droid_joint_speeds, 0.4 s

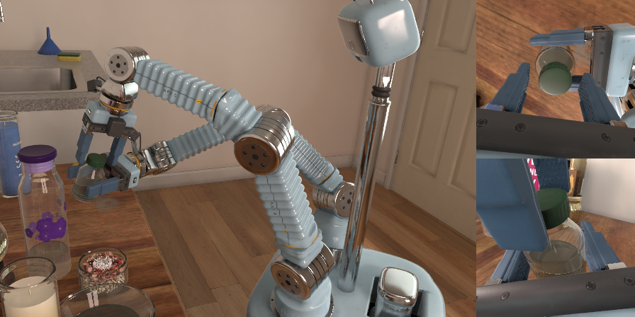R joints -49 52 -9 72 117 34 34, 542 374 868, 29 96 2, 92 -28 28, 63. L joints -20 9 -18 65 -23 87 145, 517 350 923, 33 10 -94, -48 -84 -26, 64. Torso joints 254. Camera -99 1082 1303, 34 -87 -37, -92 -38 6

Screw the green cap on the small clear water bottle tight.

[0.00, 0.00, 0.00, 0.00, 0.00, 0.00, 0.00, 0.43, 0.00, 0.00, 0.00, -0.01, 0.01, 0.01, 0.00, 0.75, 0.000]
